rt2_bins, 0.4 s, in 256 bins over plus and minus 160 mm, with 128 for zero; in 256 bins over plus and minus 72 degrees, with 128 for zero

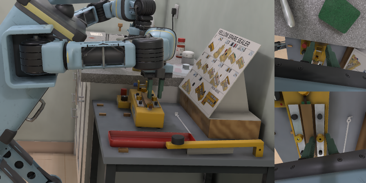R 490 25 87, 0 0 -100, 98 21 0, 30. L 452 259 187, 0 0 -100, 100 -1 0, 30. Base. Camera 217 -1636 536, 12 96 -25, 99 -10 9

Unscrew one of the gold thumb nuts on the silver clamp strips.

0 128 128 128 129 128 39 186 128 128 128 128 128 128 185 128 128 128
